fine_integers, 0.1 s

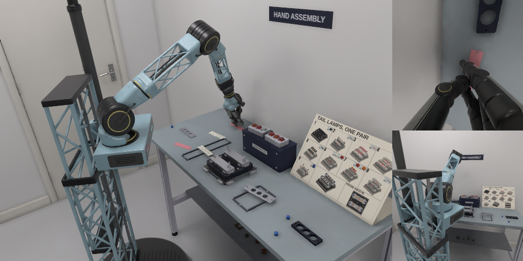R 645 567 51, 30 19 -93, -78 -51 -36, 0, tips 0 27 168, 30 12 189, 0 40 191, -30 12 189. Base. Camera 405 -1268 936, -1 89 -46, 99 -4 -10
64519,56679,5136,-24717,13387,-2462,0,0,2655,16810,3034,1152,18908,0,4027,19075,-3034,1158,18861,0,0,0

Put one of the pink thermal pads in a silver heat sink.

63715,56128,6030,-25320,14110,-1886,0,0,3888,15831,3034,1144,18908,0,2646,18909,-3034,1223,18933,8,0,-2
